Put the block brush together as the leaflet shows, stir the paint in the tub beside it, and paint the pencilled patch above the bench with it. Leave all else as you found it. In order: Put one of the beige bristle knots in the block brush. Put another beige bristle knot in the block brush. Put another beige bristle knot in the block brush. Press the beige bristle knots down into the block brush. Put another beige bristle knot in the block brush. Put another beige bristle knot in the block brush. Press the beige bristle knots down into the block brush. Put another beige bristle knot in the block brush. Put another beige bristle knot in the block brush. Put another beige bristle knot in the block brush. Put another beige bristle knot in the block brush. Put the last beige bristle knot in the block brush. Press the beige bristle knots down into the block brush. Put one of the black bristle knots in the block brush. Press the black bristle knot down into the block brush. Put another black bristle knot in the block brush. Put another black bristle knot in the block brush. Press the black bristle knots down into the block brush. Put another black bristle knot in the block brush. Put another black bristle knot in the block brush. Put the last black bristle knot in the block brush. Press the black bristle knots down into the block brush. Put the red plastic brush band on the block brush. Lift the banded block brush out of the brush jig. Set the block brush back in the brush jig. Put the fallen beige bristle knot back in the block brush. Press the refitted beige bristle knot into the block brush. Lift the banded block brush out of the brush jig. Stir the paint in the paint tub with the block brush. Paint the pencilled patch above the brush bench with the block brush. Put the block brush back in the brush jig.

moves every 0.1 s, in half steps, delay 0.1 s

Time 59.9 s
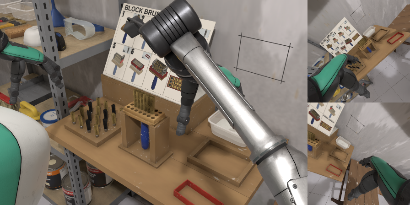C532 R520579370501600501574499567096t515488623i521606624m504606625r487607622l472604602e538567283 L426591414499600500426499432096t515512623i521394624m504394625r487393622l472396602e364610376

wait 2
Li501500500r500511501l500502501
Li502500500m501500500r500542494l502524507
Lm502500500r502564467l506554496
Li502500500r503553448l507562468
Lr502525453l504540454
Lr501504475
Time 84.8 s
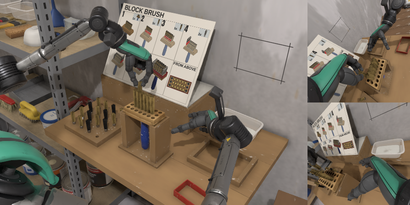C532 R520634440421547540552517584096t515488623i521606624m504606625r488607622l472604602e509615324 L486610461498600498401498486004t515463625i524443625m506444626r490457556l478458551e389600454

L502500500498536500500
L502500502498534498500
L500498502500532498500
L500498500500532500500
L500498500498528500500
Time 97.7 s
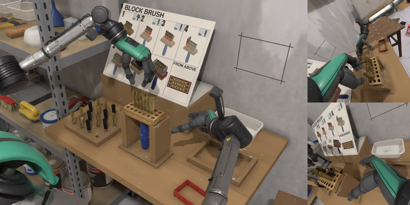C532 R520634440421547540552517584096t515488623i521606624m504606625r488607622l472604602e509615324 L485609461504600497405505532025t514473624i524433625m506433625r490460566l479461559e390600454

L480494517500488500500
L471492524500484500500
L467494525500482502500
L465496529500480502500
L463498529500478502500
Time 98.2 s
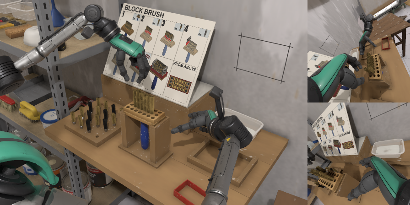C532 R520634440421547540552517584096t515488623i521606624m504606625r488607622l472604602e509615324 L480608465504600497402505521025t514473624i524433625m506433625r490460566l479461559e384601456

L462502531500478502500
L460508532500476502500
L460516532500476502500
L460522532500476502500
L463530527500474502500
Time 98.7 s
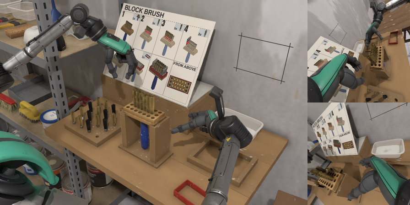C532 R520634440421547540552517584096t515488623i521606624m504606625r487607622l472604602e509615324 L469610474503600499400503498025t514473624i524433625m506433625r490460566l479461559e372605459

L469538524500474502500e456516502
L474546520500474502500
L478552517500474502500
L483556512500476502500
L489556509500476502500
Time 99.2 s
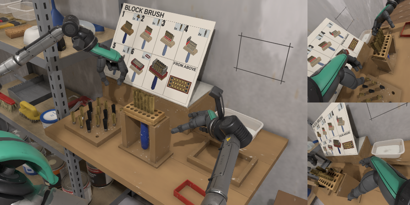C532 R520634440421547540552517584096t515488623i521606624m504606625r488607622l472604602e509615324 L462621479502600499403502477025t514473624i524433625m506433625r490460566l479461559e364609459

L493554505500476502500
L494552503500476502500
L496550503500476502500
L496548503502478502500
L496546501502480502500
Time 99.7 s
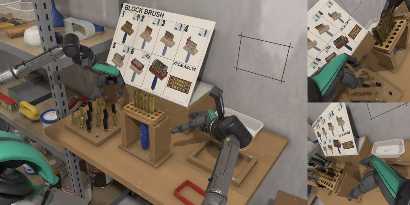C532 R520634440421547540552517584096t515488623i521606624m504606625r488607622l472604602e509615324 L460636481500600500411500454025t514473624i524433625m506433625r490460566l479461559e359616456

L498542500500482502500
L498538500500482500500
L498532500500484500500
L498520498
hold
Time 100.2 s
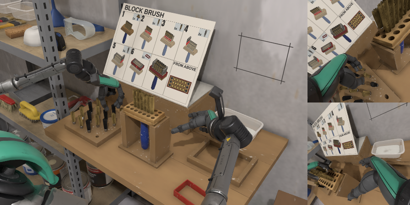C532 R520634440421547540552517584096t515488623i521606624m504606625r487607622l472604602e509615324 L460646482500600500419500441025t514473624i524433625m506433625r490460566l479461559e358620454

L500500500
hold
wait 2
L500512500
L500524500
L498530500
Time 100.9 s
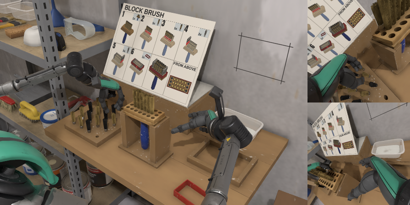C532 R520634440421547540552517584096t515488623i521606624m504606625r488607622l472604602e509615324 L460649482500600500419500441025t514473624i524433625m506433625r490460566l479461559e358621454

L498526500
L498516500
hold
hold
Lt501496500i500502500m501502500
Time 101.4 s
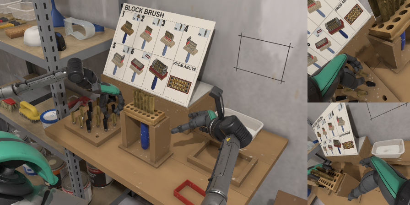C532 R520634440421547540552517584096t515488623i521606624m504606625r488607622l472604602e509615324 L460652482500600500419500441025t514473624i524433625m506433625r490460566l479461559e357622453

Lt501494500i500504500m500504500
Li500504500
L500504500t500495500i500505500m500504501
Lt500496500i500505500m500503501
Lt500496500i500505500m500503501
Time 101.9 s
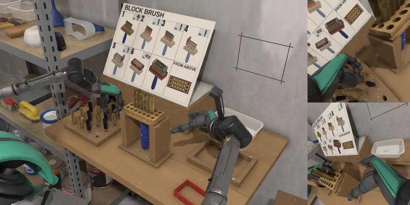C532 R520634440421547540552517584096t515488623i521606624m504606625r488607622l472604602e509615324 L460652482500600501419500441013t515467624i524438625m506439625r490460566l479461559e357622453

Lt500496500i500505500m500504500
Lt499500500i499500500m500504500
Lm500504501
Lt500501500m500504501
Lt501495499i500503500m500499500
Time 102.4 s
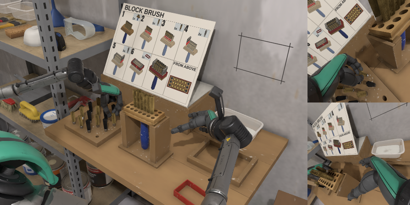C532 R520634440421547540552517584096t515488623i521606624m504606625r487607622l472604602e509615324 L460652482500600500419500441008t515466625i523440626m506445625r490460566l479461559e357622453

Lt501490497i500506499m500501498r500499498l500500499
Lt501486495i499507498m500502497r500500497l500500497
Lt501487496
L498498500i498508498m500503499r500500497
L498488500t502490497i499509497r500500497l501499498
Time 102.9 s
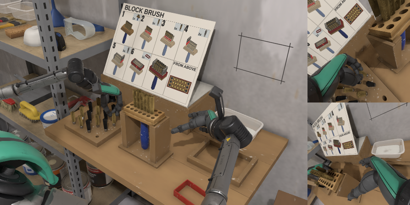C532 R520634440421547540552517584096t515488623i521606624m504606625r488607622l472604602e509615324 L460653482500600500419500441004t514462624i524440626m506446624r490460563l479461557e357622453

L498474500l501499498
L498462498r500500497l501499498
L500454498500498502500i498508497l500500498e508480511
L502448498498494502500
L506440499496492503500r500499497l500500498
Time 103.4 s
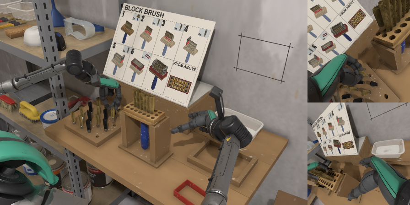C532 R520634440421547540552517584096t515488623i521606624m504606625r487607622l472604602e509615324 L459644482499600500420499440003t514462624i525441626m506447624r490460560l479460554e358620455

L508434501497490504500
L512428500497490504500
L520422497495490505500t503490497i498509497m500501499r500499499l500499499
L526420499495488505500
L534418500497486504500
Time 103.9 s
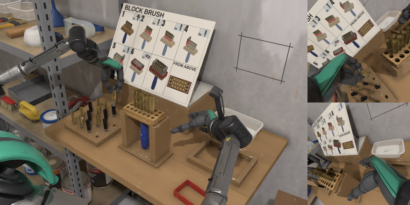C532 R520634440421547540552517584096t515488623i521606624m504606625r488607622l472604602e509615324 L463624481495600495427493432003t514462624i525441626m506447624r490458557l479459552e371610458

L546420496497486504500r499499499l500499499
L555424491495488505500
L562434484495488505500
L568446477497486504500e576434478
L568464467497486504500e565432475
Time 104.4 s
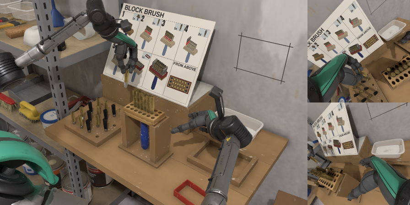C532 R520634440421547540552517584096t515488623i521606624m504606625r488607622l472604602e509615324 L476607479492599490435487425003t514462624i525441626m506447624r490458556l478458551e387598455

L565478461497488504500
L559494456497490504500
L550510451496490503500
L534522451498490502500t504490497i497510496m500501500r500499500
L514528456498490502500e509510491
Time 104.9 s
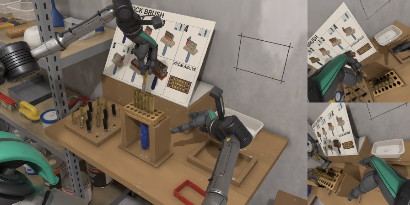C532 R520634440421547540552517584096t515488623i521606624m504606625r488607622l472604602e509615324 L492605467489598485444482419003t514462624i525441626m506447624r490458556l478458551e403586447

L497530464e491510507
L489526475
L488518485e485508512
L491510491
L495504495
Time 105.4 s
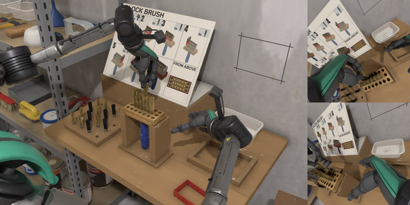C532 R520634440421547540552517584096t515488623i521606624m504606625r488607622l472604602e509615324 L491611460489598485447481417003t515462624i524441626m506447624r490457556l478458551e402589448

hold
hold
hold
L498502500
L498504498
L498508498
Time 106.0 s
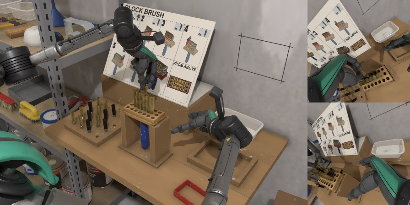C532 R520634440421547540552517584096t515488623i521606624m504606625r488607622l472604602e509615324 L490612460489598484447481417003t515462624i524441626m506447624r490457556l478458551e402590448

L498512498
L498512498
L500508498
hold
Li498510497m500499501
hold
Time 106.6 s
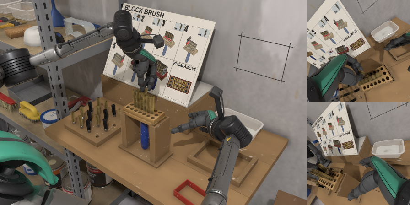C532 R520634440421547540552517584096t515488623i521606624m504606625r488607622l472604602e509615324 L490614459489598484447481417003t515462624i524441625m506447624r490457556l478458551e401591448

hold
L498504500
L500502500
L500502500
hold
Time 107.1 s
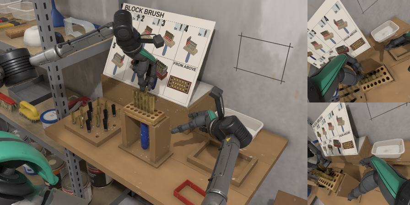C532 R520634440421547540552517584096t515488623i521606624m504606625r488607622l472604602e509615324 L490614460489598484447481417003t515462624i524440626m506447624r490457556l478458551e401591448

L500504500
L500506500e498496502
hold
Lt502491497
hold
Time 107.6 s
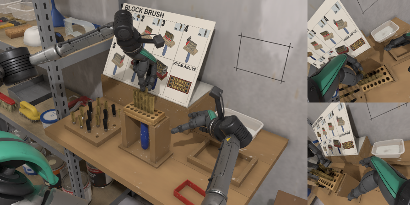C532 R520634440421547540552517584096t515488623i521606624m504606625r487607622l472604602e509615324 L490614460489598484447481417003t515462624i524440626m506447624r490457556l478458551e401590448

hold
hold
L498500500
L498496498
L497494496504500497500
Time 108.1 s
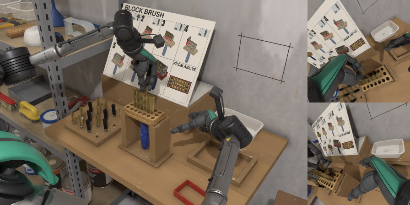C532 R520634440421547540552517584096t515488623i521606624m504606625r488607622l472604602e509615324 L490614460489598484447481417003t515462624i524440626m506446625r490457556l478458551e401590448

L497492496505500495500
L498496498505500495500
L498498498
hold
hold
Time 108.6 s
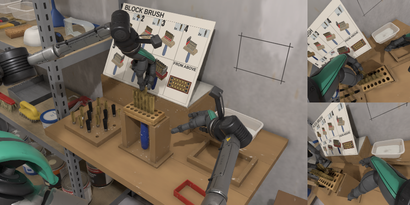C532 R520634440421547540552517584096t515488623i521606624m504606625r488607622l472604602e509615324 L490613459492599488447485417003t515462624i524440626m506446625r490457556l478458551e400591449

hold
hold
L502500502
L503500506
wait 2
L500502498
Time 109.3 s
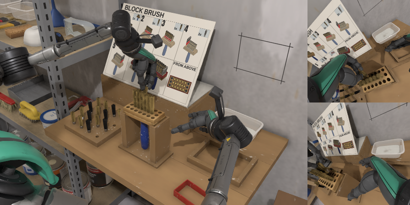C532 R520634440421547540552517584096t515488623i521606624m504606625r487607622l472604602e509615324 L490613460492599487447485417003t515462624i524440626m506446625r490457556l478458551e400591449

L500504498
L500506498
L500506498
hold
L500502500
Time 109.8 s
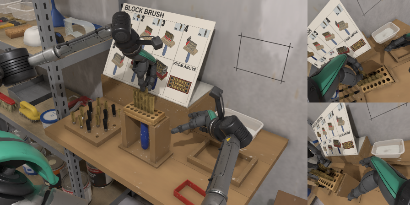C532 R520634440421547540552517584096t515488623i521606624m504606625r488607622l472604602e509615324 L490614460492599487447485417003t515462624i524440626m506446625r490457556l478458551e400592449

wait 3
Lt501496499i499506498
Lt501500500i500501500
Lt500501500i500499500m500499500
Lt500501500i500498500m500498500
Lt500502500i499498500m500497500
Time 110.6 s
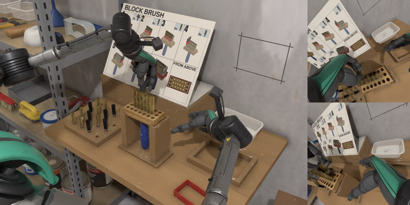C532 R520634440421547540552517584096t515488623i521606624m504606625r487607622l472604602e509615324 L490614460492599487447485417005t515463624i524439626m506446625r490457556l478458551e400592449

Lt500503500i499498500m500496501
Li499498500
Li500500499m500496500r500501502l500501501
Lt500501500i500502499r500503503l500502504
Lt500501500r500503504l501503504
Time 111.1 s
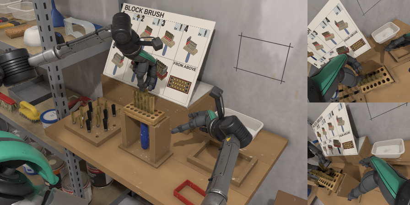C532 R520634440421547540552517584096t515488623i521606624m504606625r488607622l472604602e509615324 L490614460492599487447485417012t515466624i523436626m506442625r490457556l478458551e400592449

L498498500i500502500r500501506l501501505
L498494500r500500505
L500488500r500501503l500500503
L500482500r500500502
L500484500m500499501r500500502l500500502
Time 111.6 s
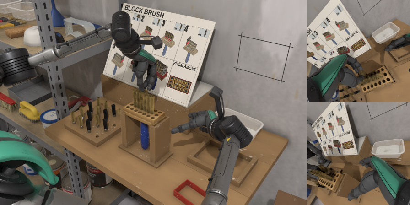C532 R520634440421547540552517584096t515488623i521606624m504606625r488607622l472604602e509615324 L490613460492599487447485417012t515467624i523439626m506440625r490460564l479461557e400591449

hold
hold
Lr500500501
Ll500500501
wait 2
L496486503
L491476505t500503500i500498500m500498500e493480507
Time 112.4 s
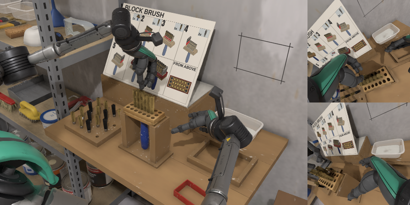C532 R520634440421547540552517584096t515488623i521606624m504606625r488607622l472604602e509615324 L490611460492599487447485417012t515467624i523439626m506439626r490460566l478461560e400590449

L476476519502502500500t500507500i500494500m500494500
L460484533502506498500
L447490543502510498500
L444494548504512497500
L441504554503514496500
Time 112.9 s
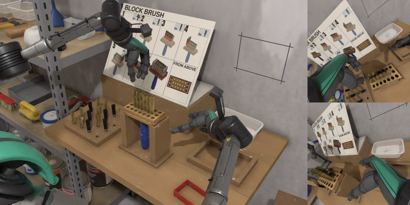C532 R520634440421547540552517584096t515488623i521606624m504606625r488607622l472604602e509615324 L481607467492599490442487419025t515473624i523433626m506433626r490460566l478461560e390590455

L441518558503514496500e427518530
L445536560504514497500
L455552558504514497500
L470570550503514496500
L481580541503514496500
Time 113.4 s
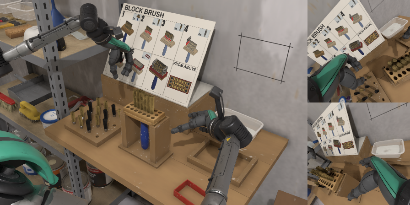C532 R520634440421547540552517584096t515488623i521606624m504606625r488607622l472604602e509615324 L468615483495600494432492427025t515474624i523433626m506433626r490460566l478461560e373597461

L490586532505514495500
L493584523505514495500
L496580515504514497500
L497576508504512497500
L498570502503510496500e479524495
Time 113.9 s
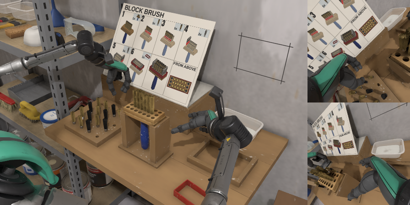C532 R520634440421547540552517584096t515488623i521606624m504606625r488607622l472604602e509615324 L466637490497600498423497437025t515474624i523433626m506433626r490460566l478461560e366607460

L500562498503508496500
L500550498502506498500
L500540500
L500526500
L500516498
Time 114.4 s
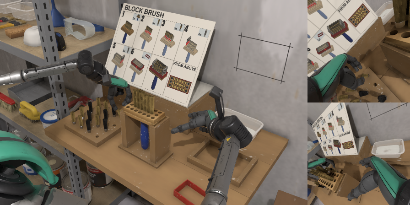C532 R520634440421547540552517584096t515488623i521606624m504606625r488607622l472604602e509615324 L466651490499600500419499441025t515474624i523433626m506433626r490460566l478461560e363611458

hold
hold
hold
Lt500495501i500506500m500506500
Lt500495501
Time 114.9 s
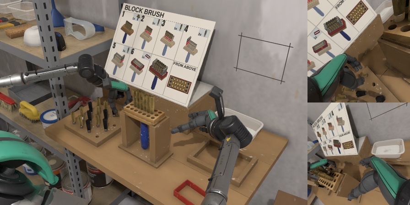C532 R520634440421547540552517584096t515488623i521606624m504606625r487607622l472604602e509615324 L466653490499600500419499441025t515473624i523433626m506433626r490460566l478461560e363612458

Lt500495500i500506500m500506500
Lt500493500i500506500m500506500
Lt500494500i500506500m500506500
Lt500495500i500506500m500506500
Lt500499499i500501499m500506499
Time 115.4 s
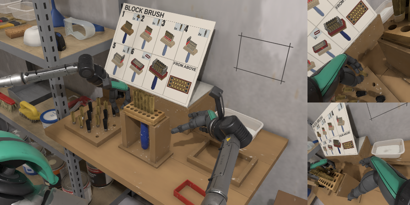C532 R520634440421547540552517584096t515488623i521606624m504606625r488607622l472604602e509615324 L466653490499600500420499441008t515466625i524442626m506443626r490460566l478461560e363612458

Lt501496499i500504499m500501499
Lt501491497i499505498m500502498r500500499l501500499
Lt502487497i499508498m500502498r500500497l501500497
Lt502486496i498509497m500504498
Lr500500497
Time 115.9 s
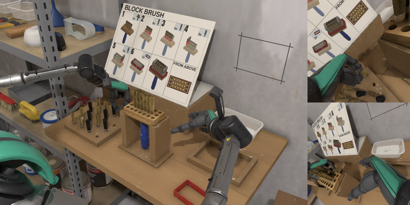C532 R520634440421547540552517584096t515488623i521606624m504606625r488607622l472604602e509615324 L466653490499600500420499441004t514464624i524442626m506447624r490460565l479461559e363612458

Li497511496r500500497l500500498
Lt504490497l500500498
Lr500500497l500500498
Lr500500497l501499498
hold
